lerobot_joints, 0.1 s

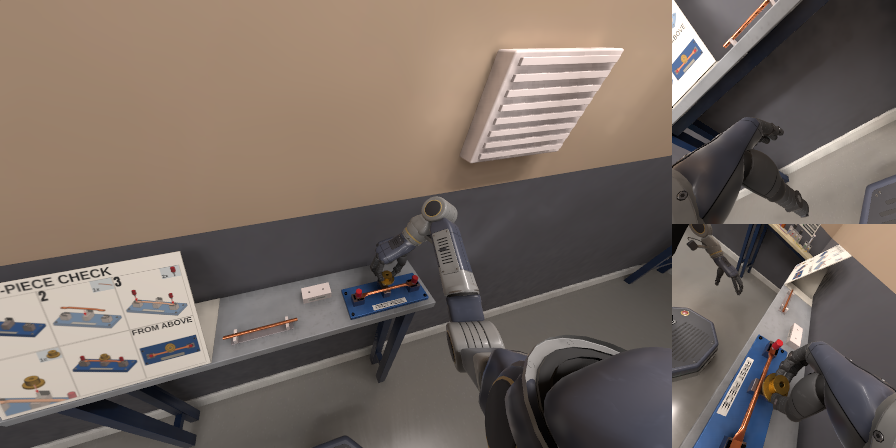R joints 40 43 -26 75 60 -114 -81, 478 -280 974, 0 0 -100, 8 100 0, 22, tips 15 27 124, 24 65 125, 6 63 125, -10 42 56, -22 41 51. L joints 1 -53 -6 86 25 19 -23, 169 172 697, 23 0 -97, -97 -8 -23, 96, tips 15 12 123, 21 -106 124, 4 -106 125, -13 -107 122, -28 -104 102. Torso joints 654. Base. Head -15 40. Camera 114 -23 1525, 74 -20 -64, -26 -97 0
{"right_j1.pos": 40.3, "right_j2.pos": 43.3, "right_j3.pos": -26.1, "right_j4.pos": 74.6, "right_j5.pos": 59.8, "right_j6.pos": -113.6, "right_j7.pos": -81.1, "right_grip.pos": 23, "right_thumb_x.pos": 15.2, "right_thumb_y.pos": 27.5, "right_thumb_z.pos": 124.0, "right_index_x.pos": 23.7, "right_index_y.pos": 64.9, "right_index_z.pos": 125.5, "right_middle_x.pos": 6.2, "right_middle_y.pos": 63.4, "right_middle_z.pos": 125.0, "right_ring_x.pos": -9.7, "right_ring_y.pos": 42.4, "right_ring_z.pos": 56.0, "right_little_x.pos": -21.7, "right_little_y.pos": 41.4, "right_little_z.pos": 50.9, "left_j1.pos": 1.2, "left_j2.pos": -53.2, "left_j3.pos": -6.3, "left_j4.pos": 86.4, "left_j5.pos": 25.1, "left_j6.pos": 19.1, "left_j7.pos": -22.6, "left_grip.pos": 100, "left_thumb_x.pos": 15.0, "left_thumb_y.pos": 12.0, "left_thumb_z.pos": 123.1, "left_index_x.pos": 21.1, "left_index_y.pos": -105.7, "left_index_z.pos": 124.2, "left_middle_x.pos": 4.0, "left_middle_y.pos": -106.2, "left_middle_z.pos": 125.3, "left_ring_x.pos": -12.6, "left_ring_y.pos": -106.9, "left_ring_z.pos": 121.5, "left_little_x.pos": -28.1, "left_little_y.pos": -104.4, "left_little_z.pos": 102.2, "t1.pos": 654.1, "forward.pos": 0.0, "left.pos": 0.0, "turn_left.pos": 0.0, "pan.pos": -15.1, "tilt.pos": 40.1}

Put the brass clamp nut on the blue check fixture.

{"right_j1.pos": 41.9, "right_j2.pos": 43.8, "right_j3.pos": -30.0, "right_j4.pos": 71.6, "right_j5.pos": 62.3, "right_j6.pos": -111.4, "right_j7.pos": -81.3, "right_grip.pos": 7, "right_thumb_x.pos": 16.4, "right_thumb_y.pos": 45.7, "right_thumb_z.pos": 118.8, "right_index_x.pos": 21.9, "right_index_y.pos": 55.3, "right_index_z.pos": 122.9, "right_middle_x.pos": 5.9, "right_middle_y.pos": 55.3, "right_middle_z.pos": 121.7, "right_ring_x.pos": -9.8, "right_ring_y.pos": 42.3, "right_ring_z.pos": 56.1, "right_little_x.pos": -21.4, "right_little_y.pos": 41.4, "right_little_z.pos": 50.9, "left_j1.pos": 1.1, "left_j2.pos": -52.9, "left_j3.pos": -6.3, "left_j4.pos": 86.0, "left_j5.pos": 25.1, "left_j6.pos": 19.3, "left_j7.pos": -22.5, "left_grip.pos": 100, "left_thumb_x.pos": 15.0, "left_thumb_y.pos": 12.0, "left_thumb_z.pos": 123.1, "left_index_x.pos": 21.1, "left_index_y.pos": -105.6, "left_index_z.pos": 124.2, "left_middle_x.pos": 4.0, "left_middle_y.pos": -106.2, "left_middle_z.pos": 125.3, "left_ring_x.pos": -12.6, "left_ring_y.pos": -106.9, "left_ring_z.pos": 121.5, "left_little_x.pos": -28.1, "left_little_y.pos": -104.4, "left_little_z.pos": 102.2, "t1.pos": 655.8, "forward.pos": 0.0, "left.pos": -0.1, "turn_left.pos": 0.0, "pan.pos": -15.1, "tilt.pos": 40.1}
